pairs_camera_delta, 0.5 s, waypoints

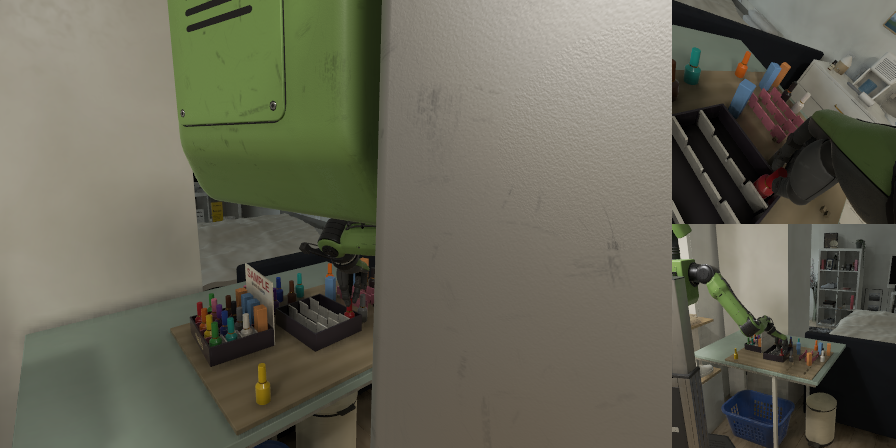R 35 192 926, 1 97 25, 44 -23 87, 6, tips 15 36 124, 24 57 126, 6 56 124, -10 43 56. Base. Camera 1310, 0 -98 -22

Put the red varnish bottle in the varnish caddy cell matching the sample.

position x=+0 y=+0 z=+0 rotation rx=-0.1 ry=+0.0 rz=+0.0 grip=+13 thumb thumb_x=+0 thumb_y=-7 thumb_z=+0 index index_x=+0 index_y=+9 index_z=+0 middle middle_x=+0 middle_y=+8 middle_z=+0 ring ring_x=+0 ring_y=-1 ring_z=+3 | base forward=+0 left=+0 turn_left=+0.0
